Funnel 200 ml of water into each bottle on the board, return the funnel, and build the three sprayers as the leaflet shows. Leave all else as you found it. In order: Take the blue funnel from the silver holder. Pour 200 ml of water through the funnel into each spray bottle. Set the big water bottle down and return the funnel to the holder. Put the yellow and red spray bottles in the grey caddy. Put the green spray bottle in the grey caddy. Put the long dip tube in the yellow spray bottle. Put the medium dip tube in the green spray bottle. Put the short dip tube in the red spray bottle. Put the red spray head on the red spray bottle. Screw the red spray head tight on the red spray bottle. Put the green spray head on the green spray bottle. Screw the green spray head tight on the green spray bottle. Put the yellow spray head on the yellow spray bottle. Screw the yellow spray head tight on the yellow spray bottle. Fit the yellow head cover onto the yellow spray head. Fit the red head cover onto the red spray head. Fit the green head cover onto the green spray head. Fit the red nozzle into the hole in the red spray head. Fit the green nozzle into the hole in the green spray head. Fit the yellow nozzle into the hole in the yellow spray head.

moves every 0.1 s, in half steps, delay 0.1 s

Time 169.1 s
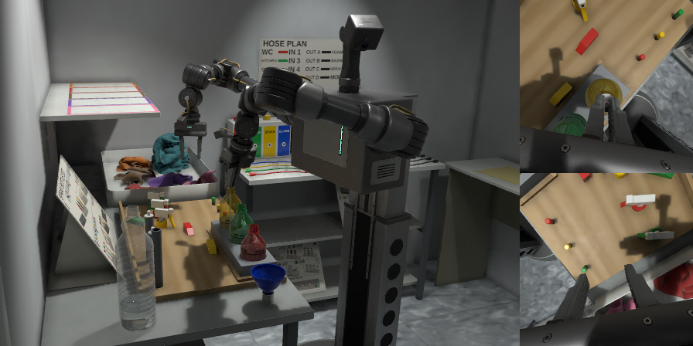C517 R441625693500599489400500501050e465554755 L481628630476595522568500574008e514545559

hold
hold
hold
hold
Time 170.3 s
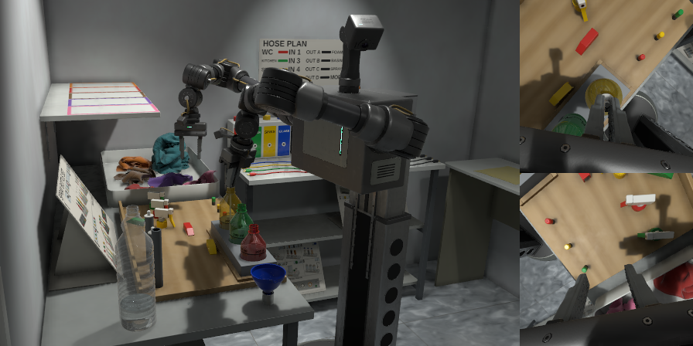C517 R441625693500599489400500501050e465554755 L481628630476595522568500574008e514545558

hold
hold
hold
L501512497
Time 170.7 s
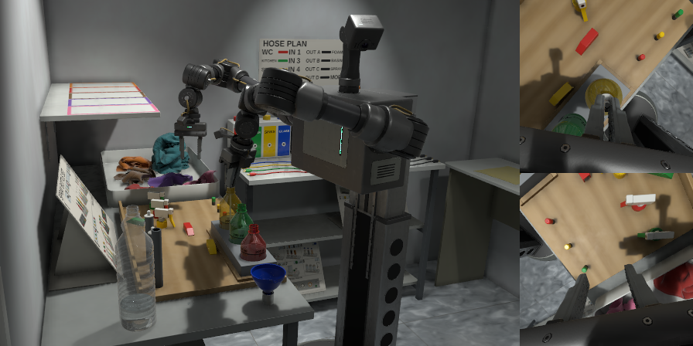C517 R441625693500599489400500501050e465554755 L481628630476595522568500574008e514545558

L502510499
L502506499
L502504499
L502502499
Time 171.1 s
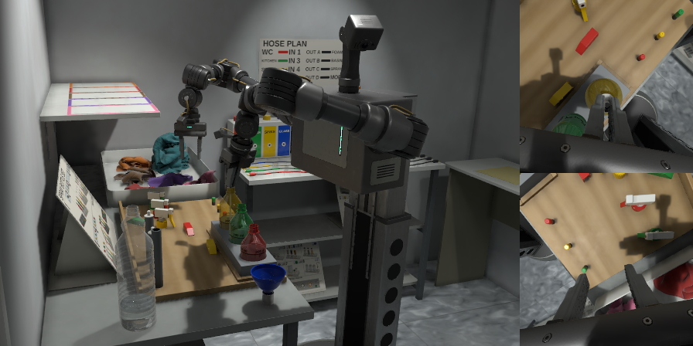C517 R441625693500599489400500501050e465554755 L481628630477595522568500574008e514545558

L502500499
L502498499
L502496499
hold
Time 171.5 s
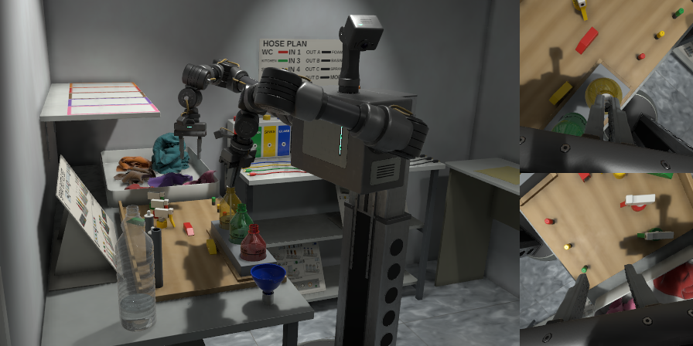C517 R441625693500599489400500501050e465554755 L481628630477595521568500574008e514545559

L500496500
L500498500
hold
hold
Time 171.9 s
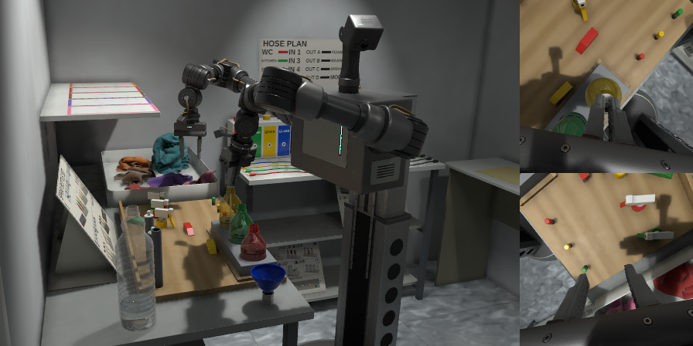C517 R441625693500599489400500501050e465554755 L481628630477595521568500574008e514544559

hold
hold
L500504500
L500506500
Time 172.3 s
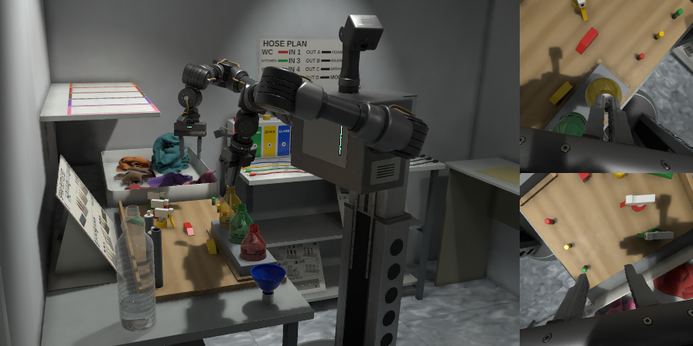C517 R441625693500599489400500501050e465554755 L481628630477595521568500574008e514544559

hold
hold
L502502499500500500522
hold
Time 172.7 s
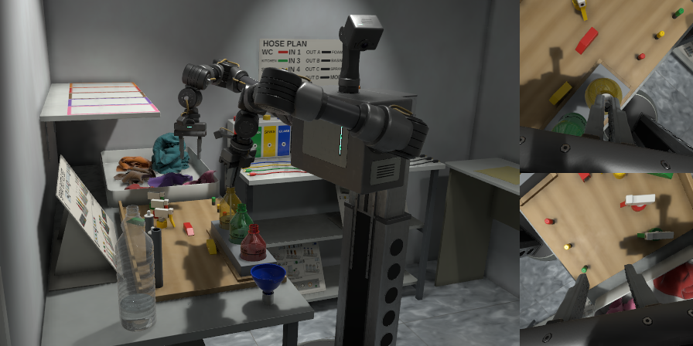C517 R441625693500599489400500501050e465554755 L481628630477595521568500574008e514545559

hold
hold
hold
hold
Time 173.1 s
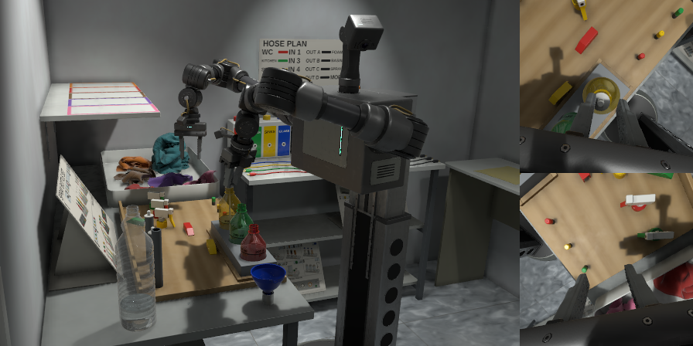C517 R441625693500599489400500501050e465554755 L481628630477595521568500574030e514545559

hold
hold
L499498498
L499494498
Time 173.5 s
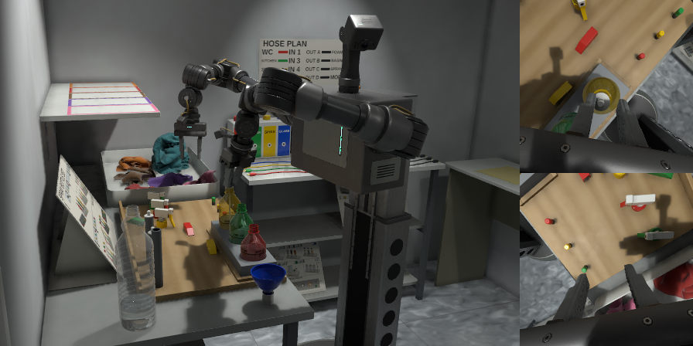C517 R441625693500599489400500501050e465554755 L481628630477595521568500574030e514545559

L500484500
L500474500
L497466499
L494462494500498500500
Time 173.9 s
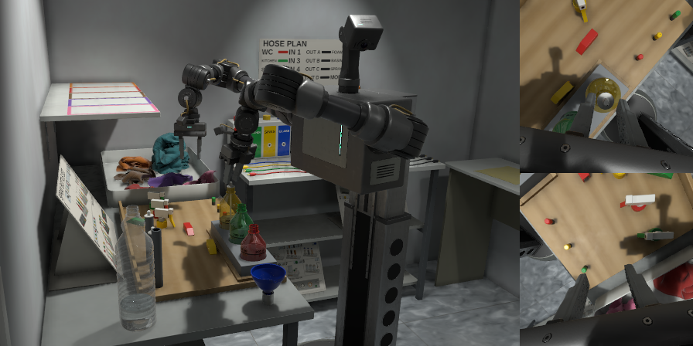C517 R441625693500599489400500501050e465554755 L481625630477595521568500574030e515543558

L486466486500496500500
L476474474501496502500
L465486466501494502500
L455494457501492502504e507498476
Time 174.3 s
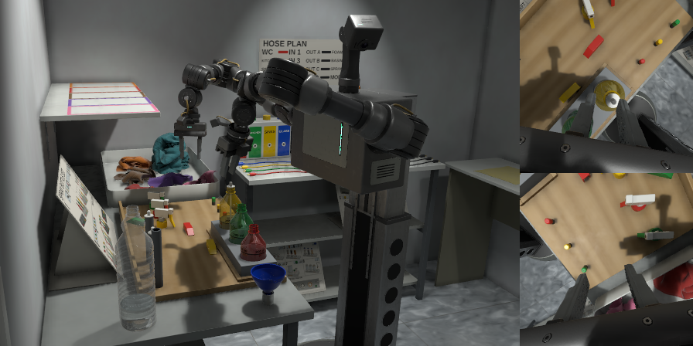C517 R441625693500599489400500501050e465554755 L477618626476595521566500575030e517539557

L446500449501492502500e508502474
L442500444503492503500e507506472
L441502442503490503500
L441500442501490504500
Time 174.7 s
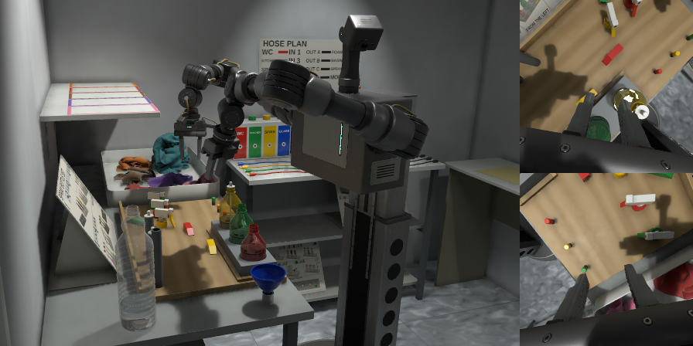C517 R441625693500599489400500501050e465554755 L466618616474594521561500579034e518540552

L443502442501490504500
L444500443501490504500
L442504444501490504500
L440504445501490504503
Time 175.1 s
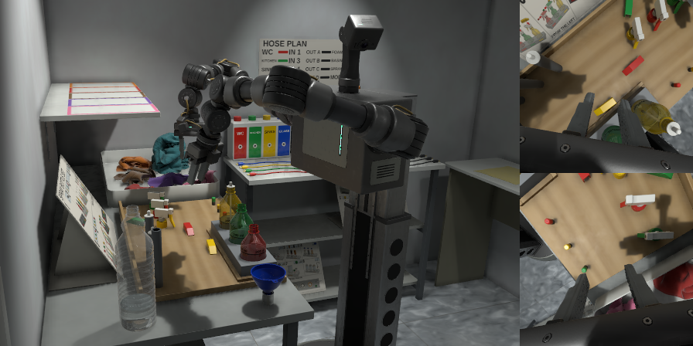C517 R441625693500599489400500501050e465554755 L455619604470593520556500583034e518543547

L440504443501490504500
L440502443501490504496e496508501
L440502443501490504500
L440502445501490504500
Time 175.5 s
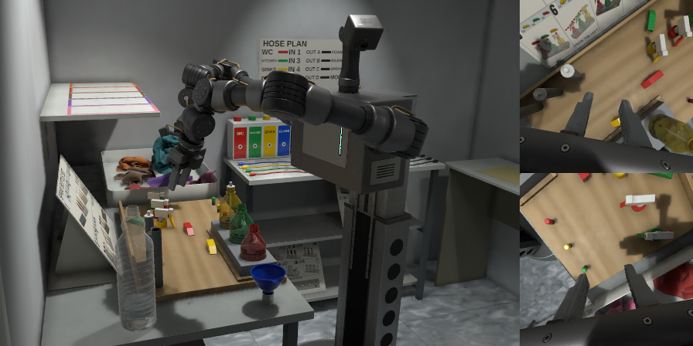C517 R441625693500599489400500501050e465554755 L441619591467592519549500587034e517546547

L444508450501490504500
L451512456501492504500
L461520467501494502500
L469528477501496502500
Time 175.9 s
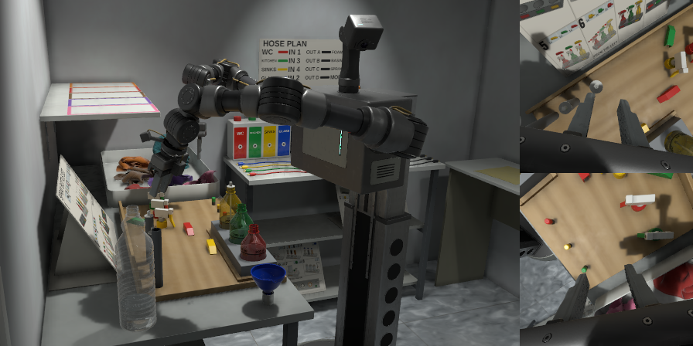C517 R441625693500599490400500501050e465554755 L431622582464592518544500590032e515550550

L478536491
L484540497
L488538502
L492536503500498500500
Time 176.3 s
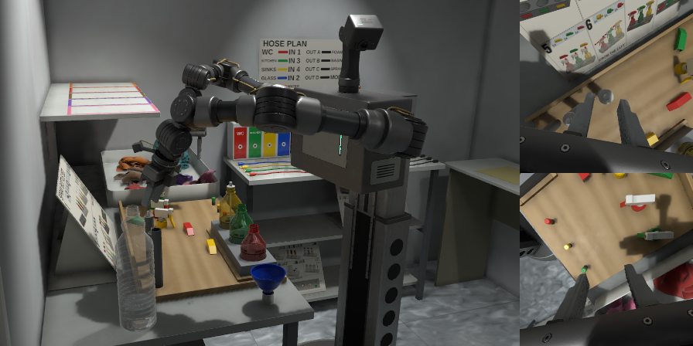C517 R441625693500599489400500501050e465554755 L427628581464591518544500590032e513555552

L493530505
L492526503
L494520502
L497514503
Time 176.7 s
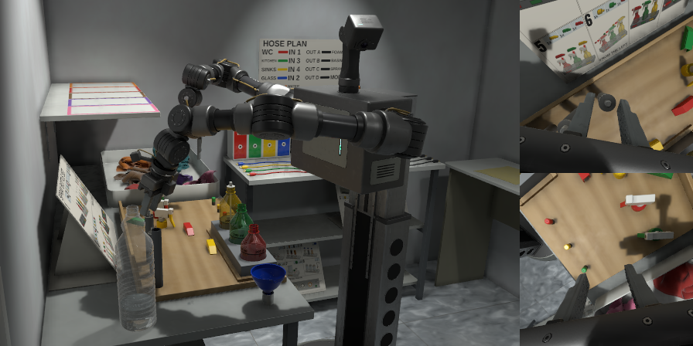C517 R441625693500599489400500501050e465554755 L425635581464591518543499590032e511560554

L498508501
L500504500
hold
hold
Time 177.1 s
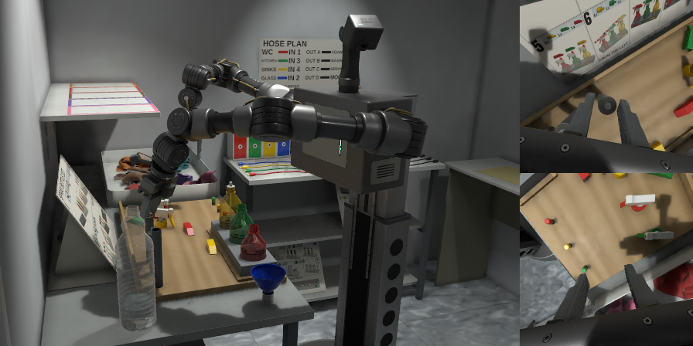C517 R441625693500599489400500501050e465554755 L425636582464591518543500590032e511562555

hold
L500498500
L501496502500500500496
hold
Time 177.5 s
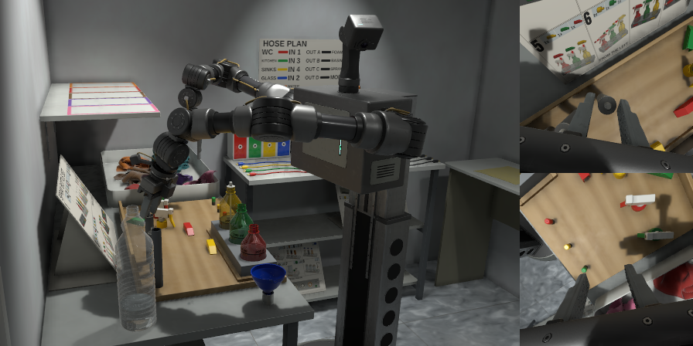C517 R441625693500599489400500501050e465554755 L425636582464591518543500590032e511562555

hold
L500500500500500500496
hold
L502500499500500500496
